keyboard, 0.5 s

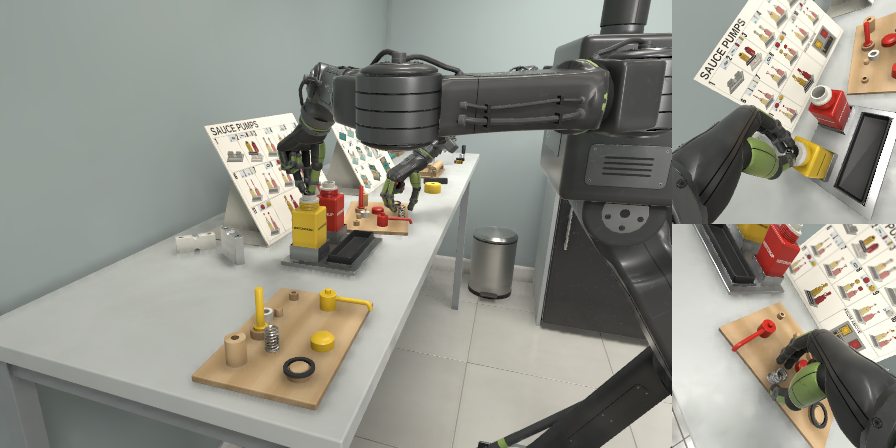R 176 330 1181, 0 100 0, -97 0 -22, 31, tips 15 24 124, 23 70 125, 6 70 125, -10 40 66, -21 39 60. L -55 211 900, 0 100 0, 54 0 -84, 5, tips 15 -36 124, 24 -56 126, 7 -55 125, -10 -43 56, -22 -42 51. Base. Camera 372, 0 31 95, 100 0 0

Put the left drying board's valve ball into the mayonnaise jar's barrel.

R> d1 w1 x12 thumb 0 3 0 index 0 -5 0 middle 0 -4 0 little 0 1 -1 L> z2 thumb -1 11 3 index 1 -7 2 middle 0 -7 2
